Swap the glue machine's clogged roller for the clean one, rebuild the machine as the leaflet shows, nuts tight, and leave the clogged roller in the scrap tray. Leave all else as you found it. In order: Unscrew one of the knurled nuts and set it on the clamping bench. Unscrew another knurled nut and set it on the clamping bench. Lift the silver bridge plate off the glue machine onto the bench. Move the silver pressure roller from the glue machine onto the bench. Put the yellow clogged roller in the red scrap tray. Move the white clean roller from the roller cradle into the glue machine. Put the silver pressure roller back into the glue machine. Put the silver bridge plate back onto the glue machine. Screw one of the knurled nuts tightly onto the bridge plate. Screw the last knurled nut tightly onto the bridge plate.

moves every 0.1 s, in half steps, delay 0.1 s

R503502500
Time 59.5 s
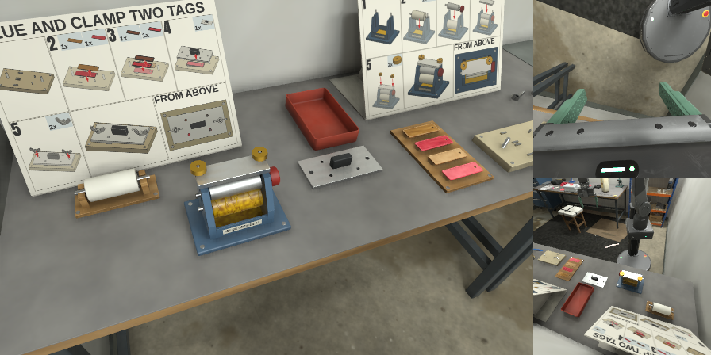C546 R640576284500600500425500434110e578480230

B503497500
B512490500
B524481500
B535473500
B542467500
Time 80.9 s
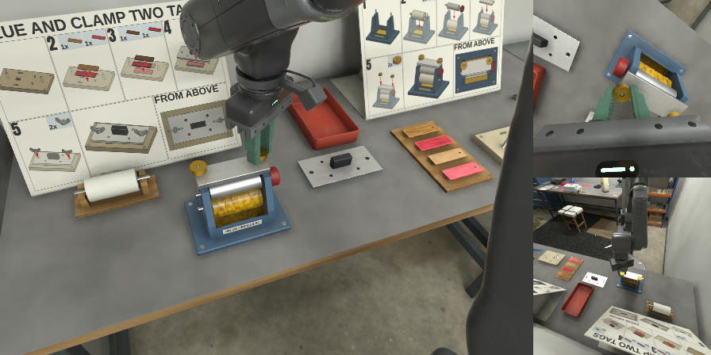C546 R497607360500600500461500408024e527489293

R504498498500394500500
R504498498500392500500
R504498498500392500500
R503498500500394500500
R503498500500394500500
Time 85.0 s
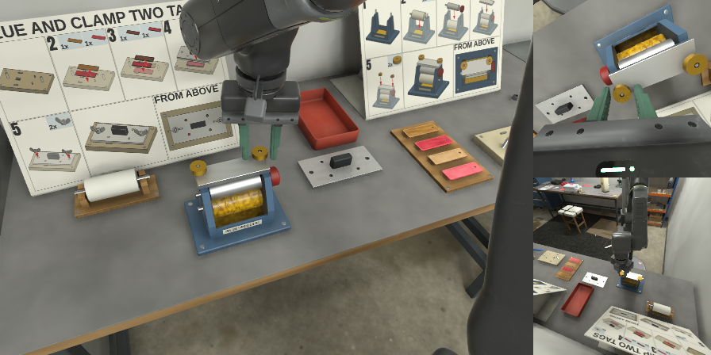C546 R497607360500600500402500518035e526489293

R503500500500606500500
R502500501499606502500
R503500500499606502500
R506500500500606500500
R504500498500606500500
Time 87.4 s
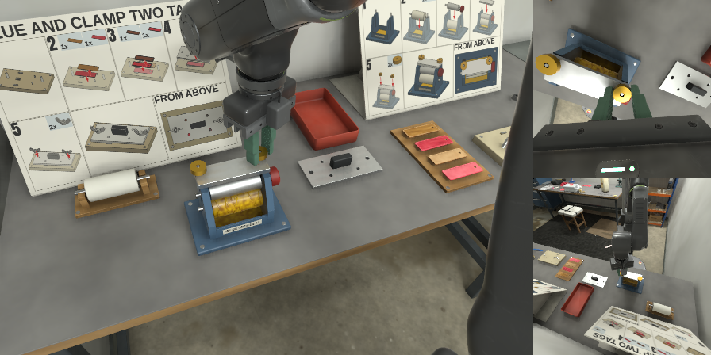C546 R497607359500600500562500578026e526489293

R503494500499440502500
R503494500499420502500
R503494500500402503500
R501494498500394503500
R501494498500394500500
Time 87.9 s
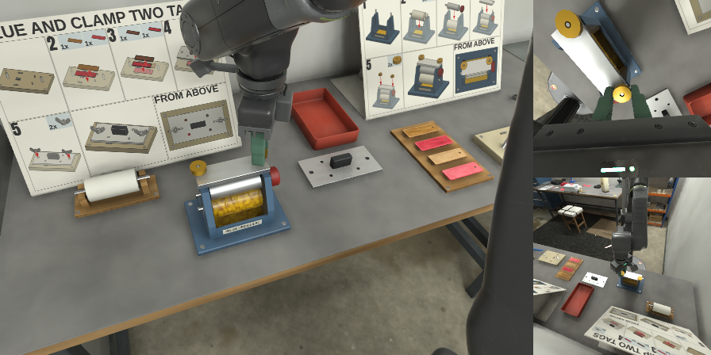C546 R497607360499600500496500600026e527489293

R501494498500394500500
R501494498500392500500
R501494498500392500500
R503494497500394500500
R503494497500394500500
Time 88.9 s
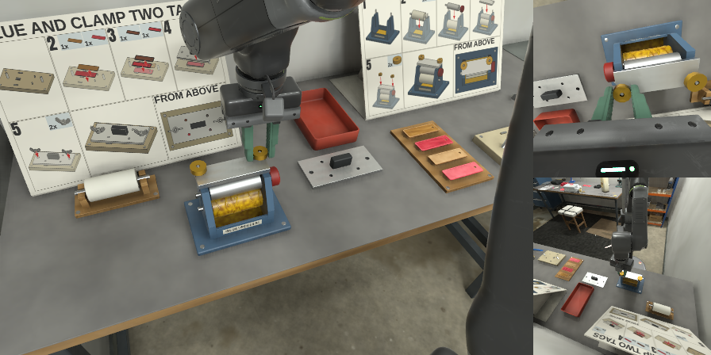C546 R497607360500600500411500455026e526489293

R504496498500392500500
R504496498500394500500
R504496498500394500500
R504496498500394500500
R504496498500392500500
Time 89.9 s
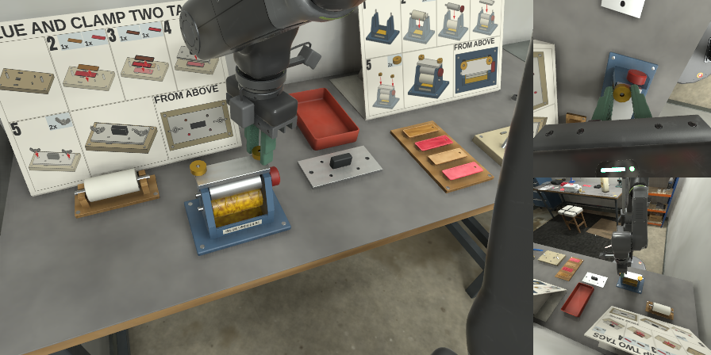C546 R496607359500600500578500438026e527489293

R503496500500394500500
R503496500500396500500
R503496500502410501500
R503496500502430501500
R503496500500462500500
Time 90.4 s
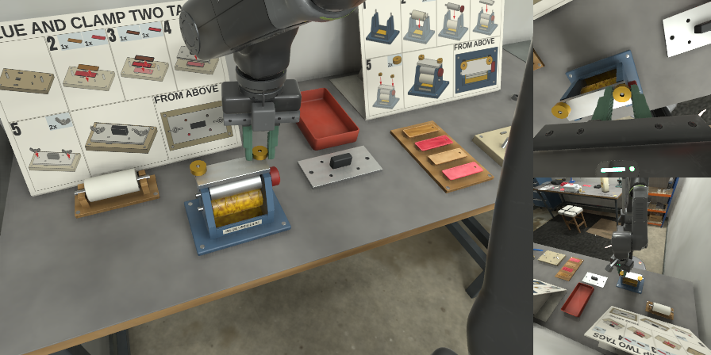C546 R497607359500600500597500524026e527489293

R503498500500486500500
hold
hold
R503498500500502500515
R503498500500502500509
hold
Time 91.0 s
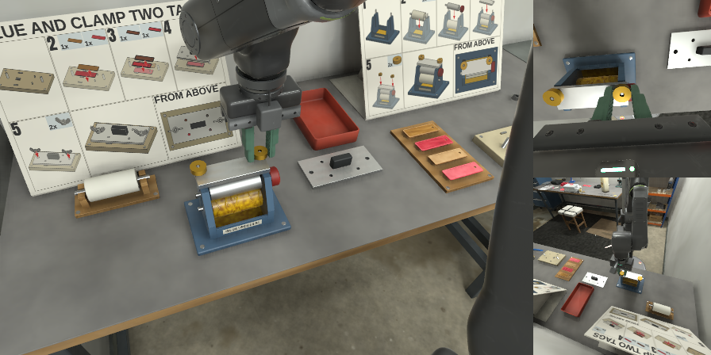C546 R497607359500600500594500534026e526489293

hold
hold
hold
R503500500499502502500
R503502500499512502500
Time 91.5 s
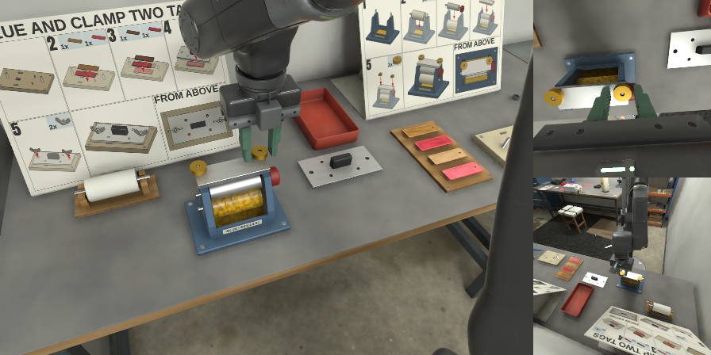C546 R497606359500600500594500534035e527489293

R503504500500528500500
R503502500500546500500
R504500498500560500500
R506500500500580500500
R503500500500598500500
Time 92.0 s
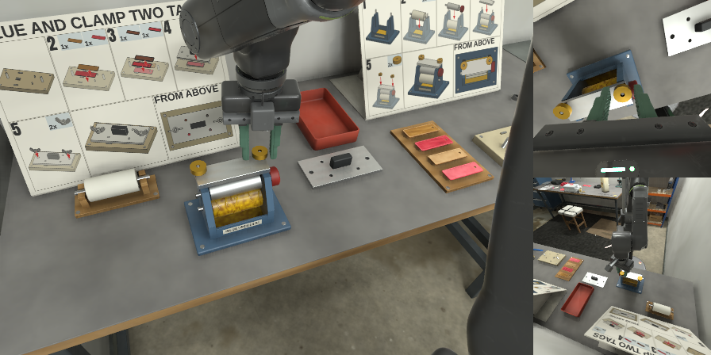C546 R497607359499600500600501495035e527489293

R503500500500604500500
R503500500500606500500
R503500500500606500500
R503500500500606500500
R503500500500606500500
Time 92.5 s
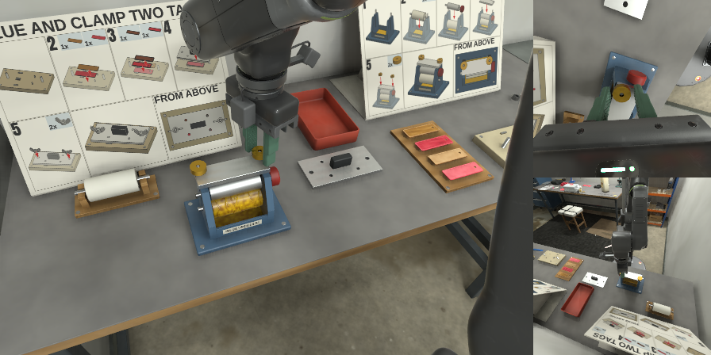C546 R497607359500600500551501414035e527489293

R503502500499606502500
R503502500499606502500
R503500500498606499500
R503500500498606499500
R503500500500606500500
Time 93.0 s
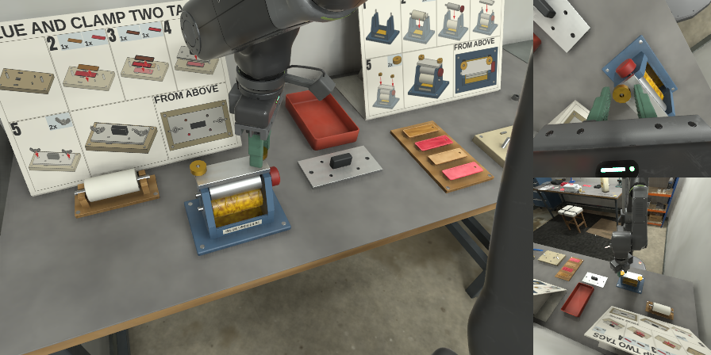C546 R497607360500600500456500410035e526489293

R503500500500606500500
R503500500500606500500
R503500500499606502500
R503500500499606502500
R503500500500606500500
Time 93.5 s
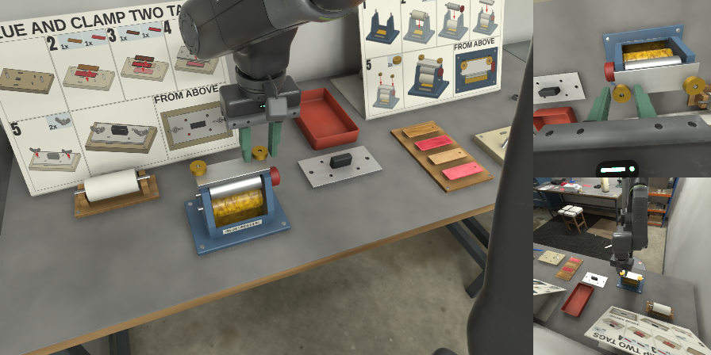C546 R497607360500600499401500488035e527489293

R504500498500606500500
R504500498500606500500
R504500501500606500500
R504502501500606500500
R503502500500606500500
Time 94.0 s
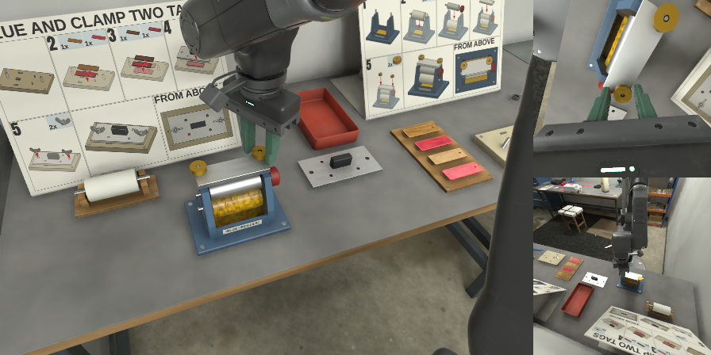C546 R497607360500600500436500577035e527489293

R503500500500606500500
R503500500500606500500
R503500500500606500500
R503500500499602502500
R503500500500588500500
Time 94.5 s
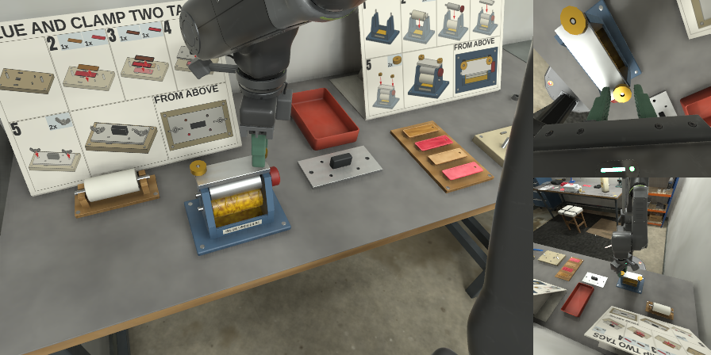C546 R497607359500600500529500596035e527489293

R503500500500570500500
R503500500500540500500
R503500500
hold
R503502500500498500465
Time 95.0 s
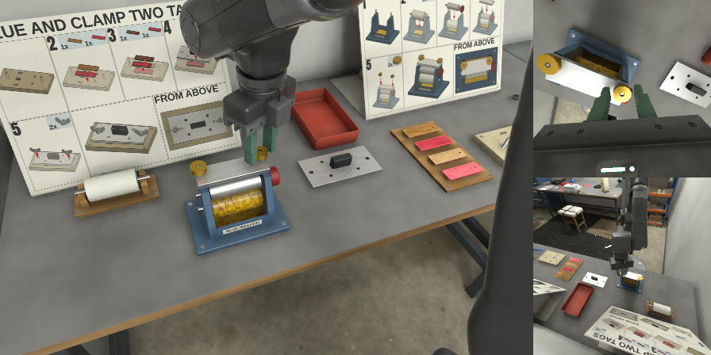C546 R497607359500600500566501575035e526489293

hold
R503500500
hold
hold
hold
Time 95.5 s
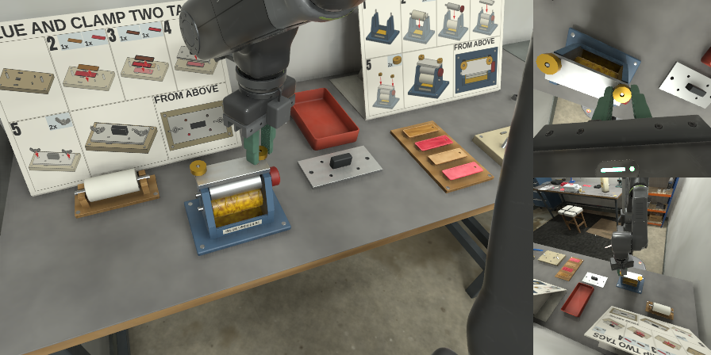C546 R497607359500600500565500576025e526489294

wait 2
R503498500502490501500
R503496500502474501500
R503494500500456500500
R503494500500440500500
R503494500502420501500
R503494500502404501500
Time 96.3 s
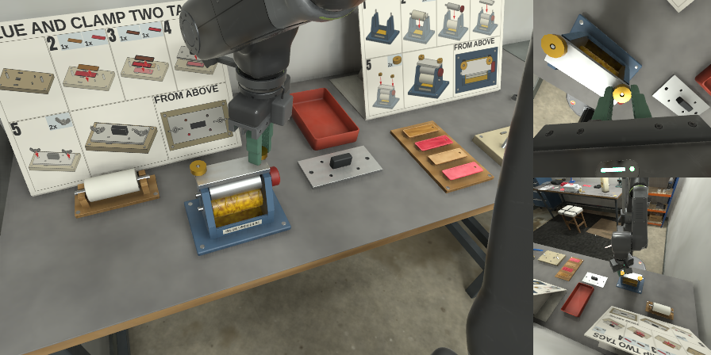C546 R497607359500600500532500595025e527489293

R503494500500396500500
R503494500500394500500
R503494500502392501500
R503496500502392501500
R503496500500394500500
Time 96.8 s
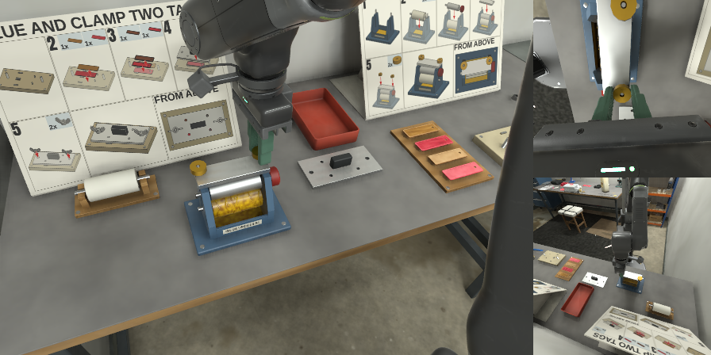C546 R497607360500600500439500579025e527489293

R504496498500394500500
R504496498500394500500
R504496498500394500500
R504496498500394500500
R504496498500394500500
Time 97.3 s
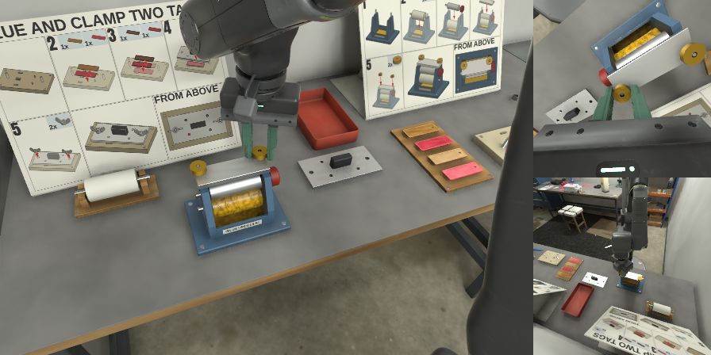C546 R497607360500600500400500492025e527489293

R504496498500392500500
R504496498500392500500
R504496498500394500500
R504496498500394500500
R504496498500394500500
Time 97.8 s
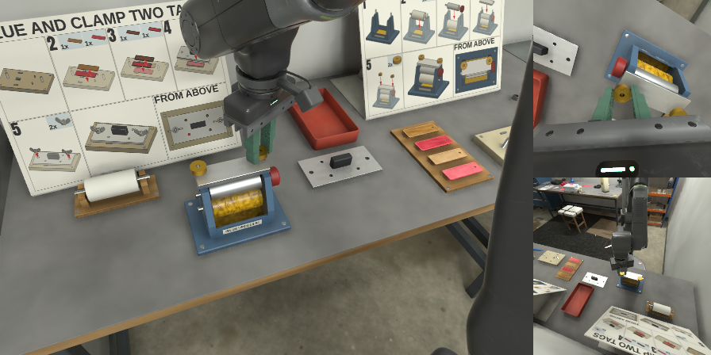C546 R497607360500600500452500412025e527489293

R504496498500394500500
R504496498500394500500
R504496498500392500500
R504496498500392500500
R503496500502394501500
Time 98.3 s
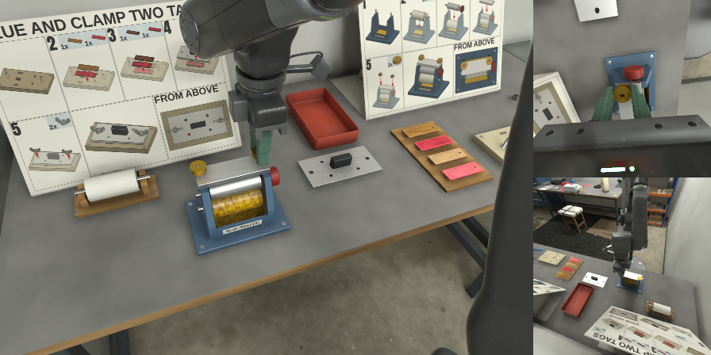C546 R497607360500600500548500412025e527489293

R503496500502394501500
R503496500500394500500
R503496500500394500500
R503496500502396501500
R503496500502410501500
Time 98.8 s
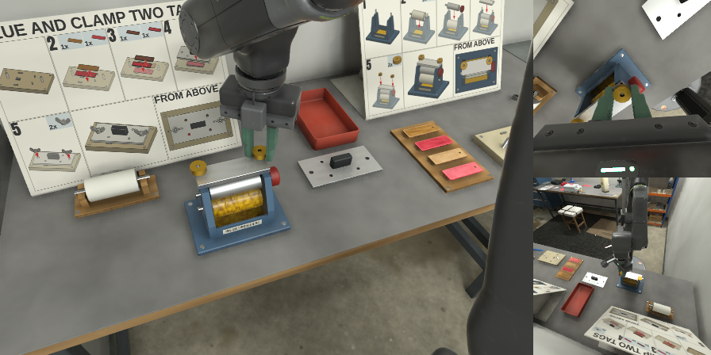C546 R497607359500600500600500492025e527489293

R503496500499430502500
R503496500499460502500
hold
hold
hold
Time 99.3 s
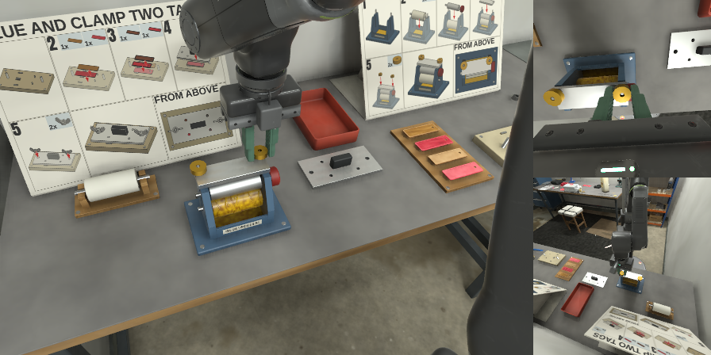C546 R497607359500600500594500535025e527489293

R503496500500500500515
R503496500500500500510
hold
hold
hold
hold
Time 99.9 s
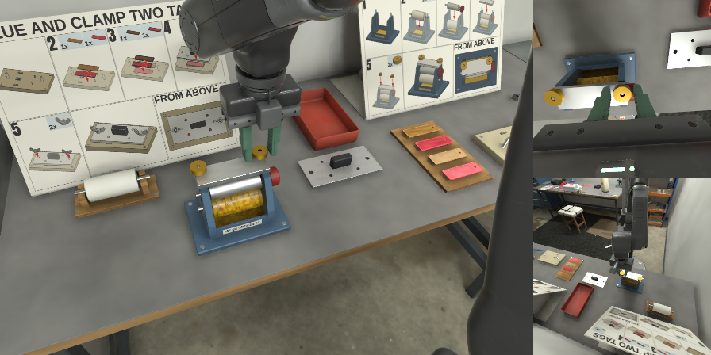C546 R497606359500600500594500535036e527489293

hold
hold
R504502498500508500500
R504504498500520500500
R503504500500536500500
R503502500500552500500
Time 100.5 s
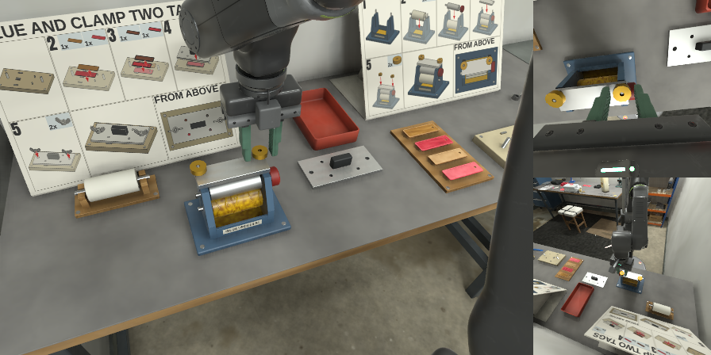C546 R497606359500600500597500525035e526489293

R503500500500572500500
R503500500500590500500
R503500500500602500500
R503500500500606500500
R503500500500606500500
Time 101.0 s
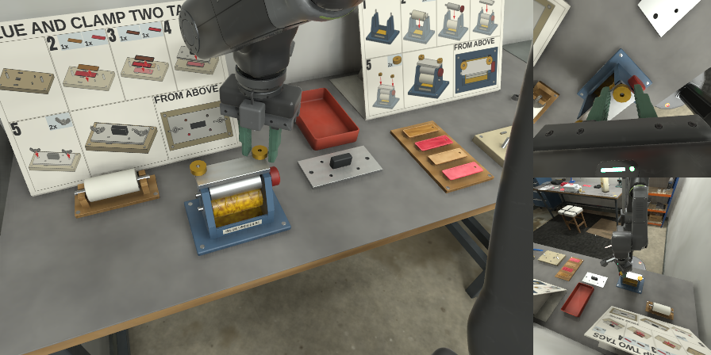C546 R497606359500600500586500449035e526489293

R503500500500606500500
R503500500500606500500
R503500500500606500500
R503500500500606500500
R504500498500606500500
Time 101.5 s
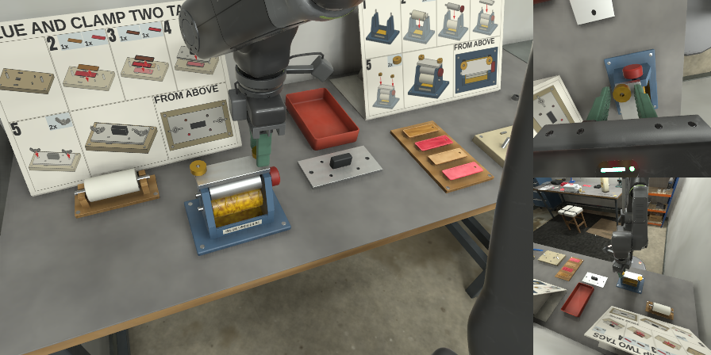C546 R497606360500600500504500400035e527489293

R504500498499606502500
R503502500499606502500
R504502501500606500500
R503500500500604500500
R503500500500604500500
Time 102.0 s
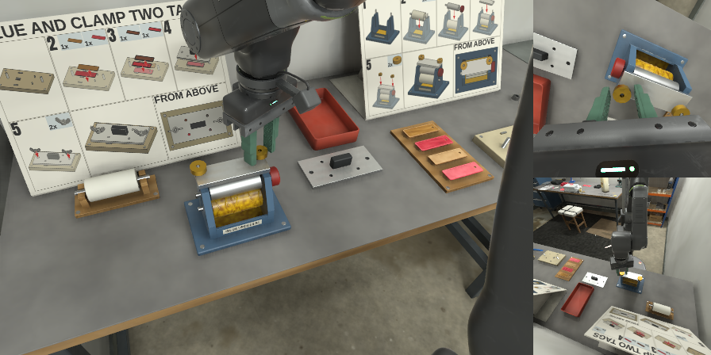C546 R497607360500600500419500442035e527489293

R503500500500606500500
R503500500500606500500
R503500500499606502500
R503500500499606502500
R503500500500606500500
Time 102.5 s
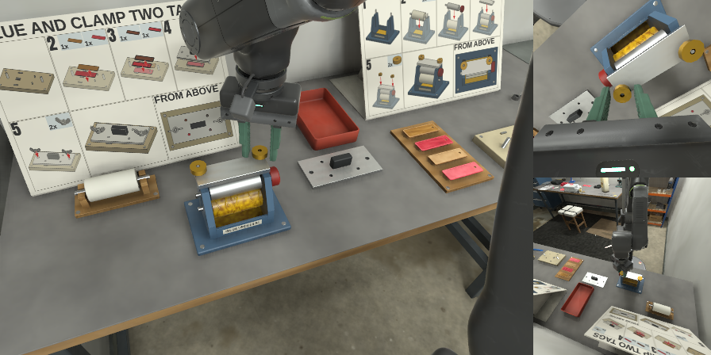C546 R497606360500600500407500536035e527489293

R503500500500606500500
R503502500500606500500
R503502500500606500500
R503500500500606500500
R504500498499606502500
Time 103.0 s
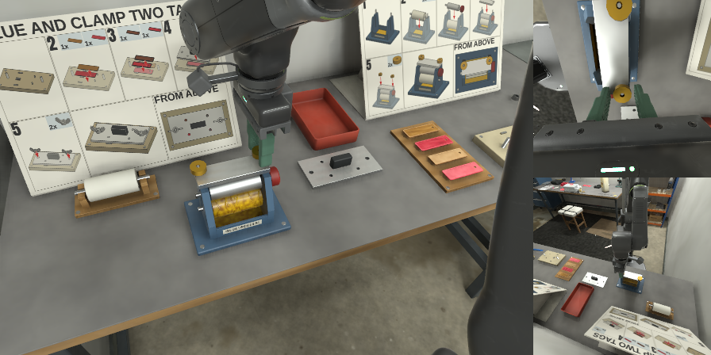C546 R497607360500600500479500598035e526489293

R503500500499606502500
R503500500500596500500
R503500500500580500500
R503500500500556500500
R503500500500526500500
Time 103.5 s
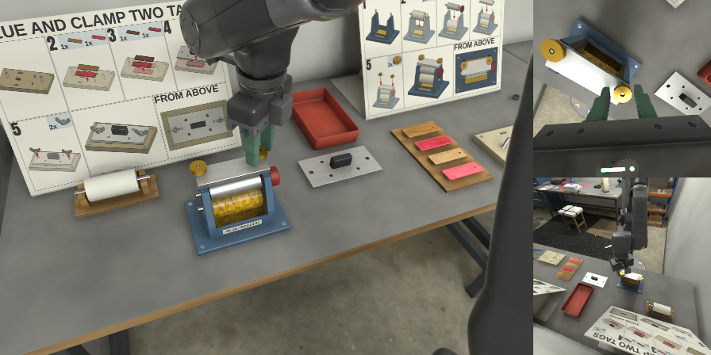C546 R497606359499600500561501579035e527489293

hold
hold
R504500501500498500465
hold
R503502500
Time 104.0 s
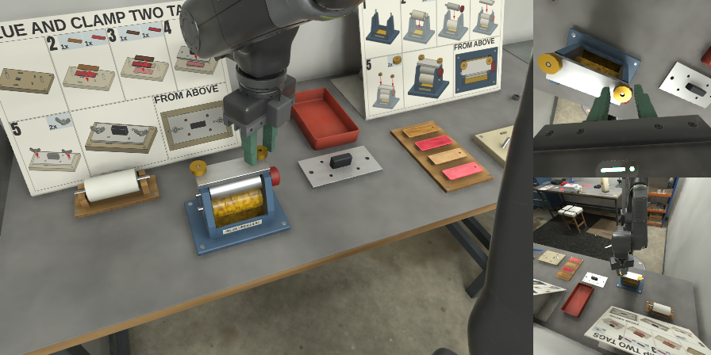C546 R497606359500600500565501576035e527489293

hold
hold
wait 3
R503498500500490500500
R503496500500474500500
R503496500500456500500
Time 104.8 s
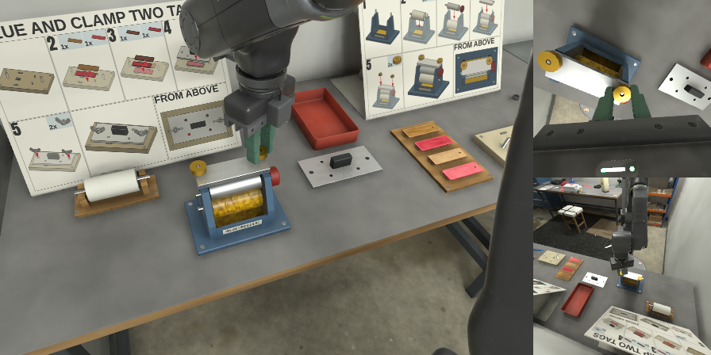C546 R497606359500600500558500581024e527489293

R503496500502440501500
R501496498502420501500
R501496498500404500500
R501496498500396500500
R501496498500394500500
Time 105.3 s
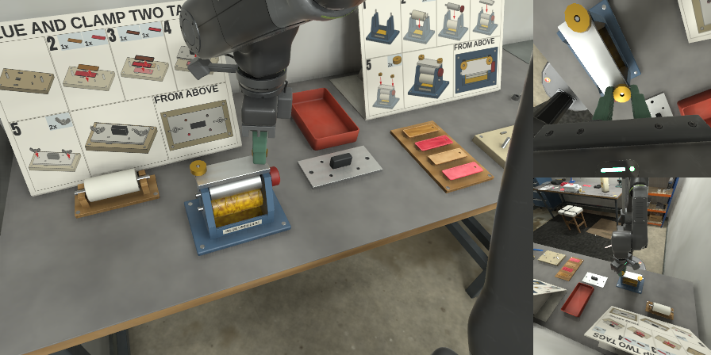C546 R497606360500600500485500599024e527489293

R501496498499392502500
R501496498499392502500
R501496498500394500500
R501496498500394500500
R503496497499394502500
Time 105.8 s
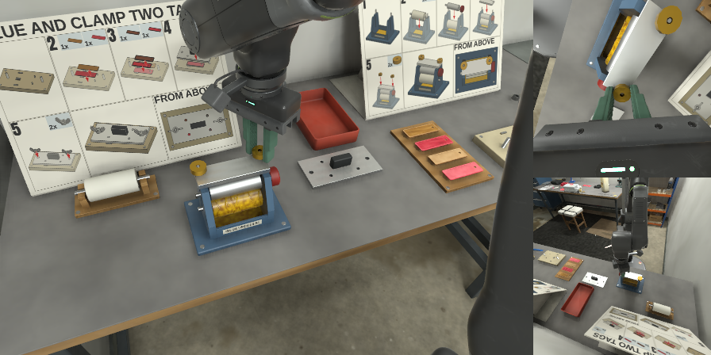C546 R497606360500600500409500541024e527489293

R503496497499394502500
R504496498500394500500
R504496498500392500500
R503496497500392500500
R503496497500394500500
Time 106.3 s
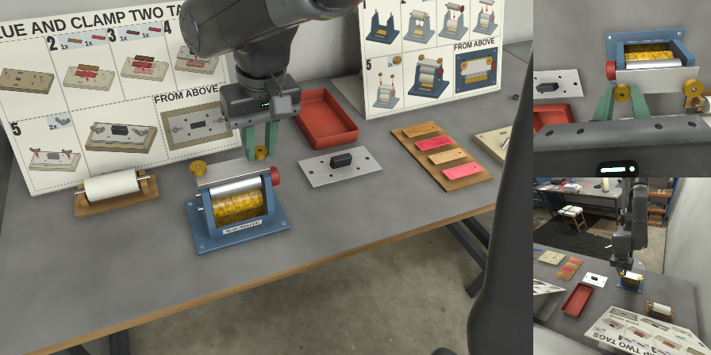C546 R497606360500600500416500445024e527489293

R504496498499394502500
R504496498499394502500
R504500498500394500500
R503502500500394500500
R503502500500394500500
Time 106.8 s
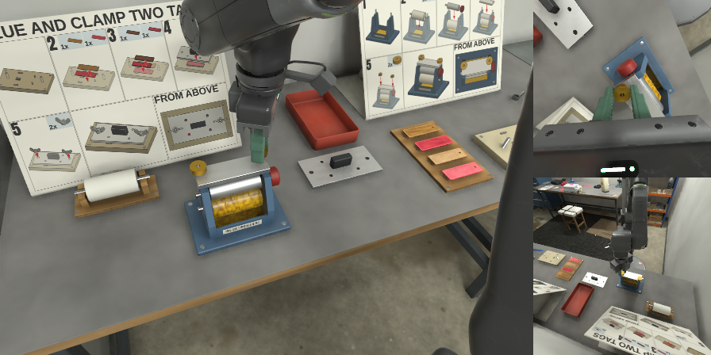C546 R497606360500600500500500400024e527489293

R503502500502394501500
R503500500502392501500
R503500500500392500500
R503500500500394500500
R503500500502394501500
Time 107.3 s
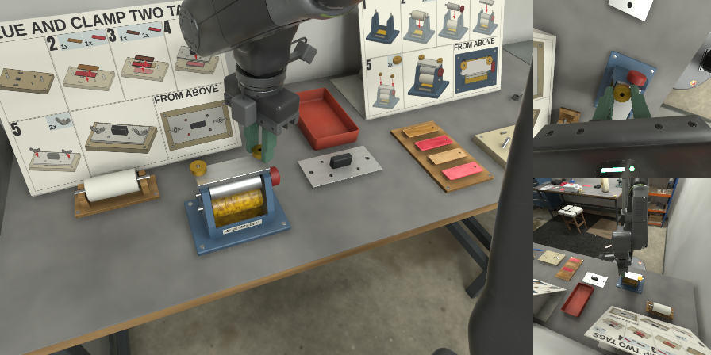C546 R497606359500600500584500446024e527489293

R503500500502394501500
R503500500500396500500
R503500500500412500500
R503500500500432500500
R503500500500460500500
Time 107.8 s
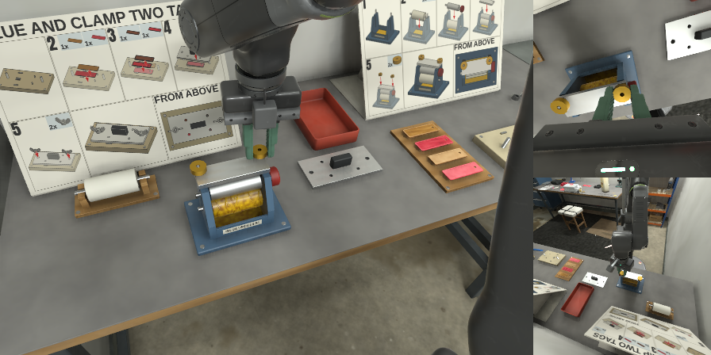C546 R497606359500600500596500529024e527489293

hold
hold
hold
R503494500
R503486500
R504484498
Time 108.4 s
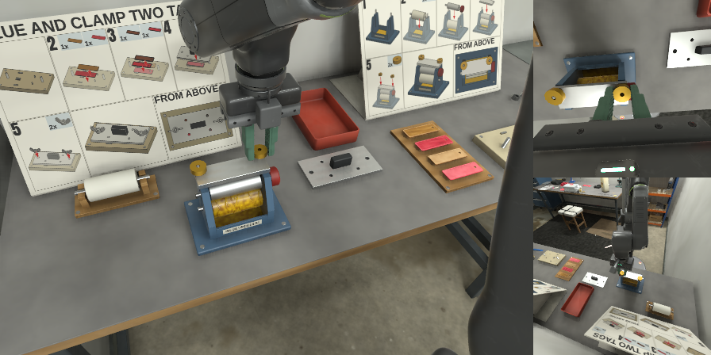C546 R497605359500600500594500534024e527488292

R504486498
R503486500
R502486501
hold
R503498500
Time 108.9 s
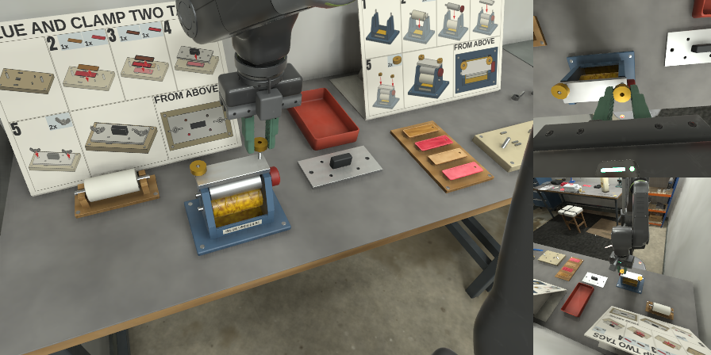C546 R497601359500600500594500534024e528487291

hold
hold
R515500498500510503500
R527500494500520503500
R536498492500528500500
R540498490498532499500
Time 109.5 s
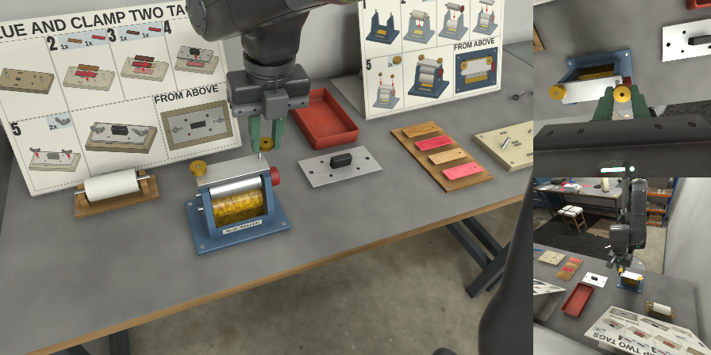C546 R501601358499600500598501522024e531486290

R540498490500534500500
R540500490500534500500
R543500490500534500500
R542500489500534500500
R540500490500534500500
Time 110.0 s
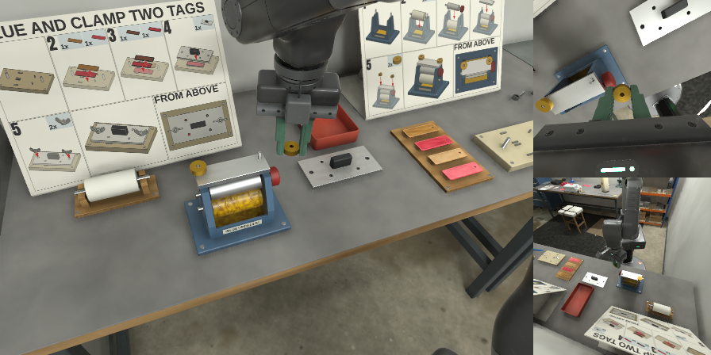C546 R511601355499600500599501490024e536484287

R540500490498534499500
R540500490498534499500
R539502489500534500500
R538506490500534500500
R536512492500534500500
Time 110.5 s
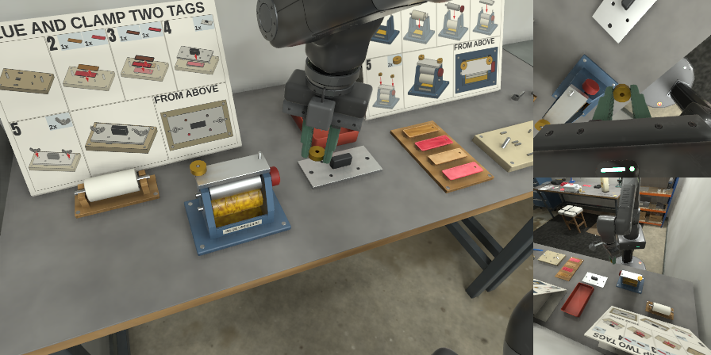C546 R521601353499600500591501458024e540482285

R532516494500532500500
R531518492500532500500
R528524492500534500500
R527530494500534500500
R522538496500534500500
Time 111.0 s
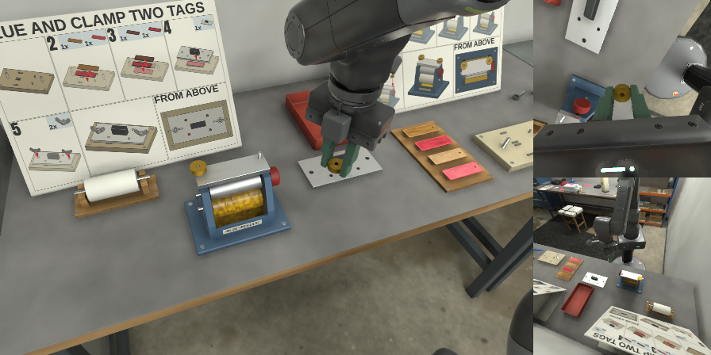C546 R528607351499600500573501432024e541483287

R517546496500534500500
R511556496498534499500
R510560498500534500500
R508562497500532500500
R508560497500528500500
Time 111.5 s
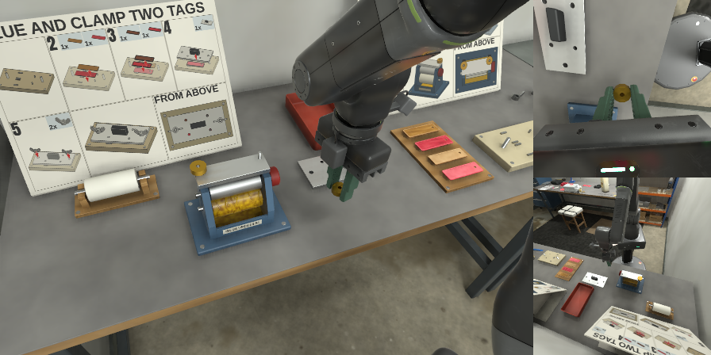C546 R531622350500600500548500413024e538488297

R504550498500522500500
R504540498500518500500
R504530498500512500500
R503524500500506500500
R503520500502504501500
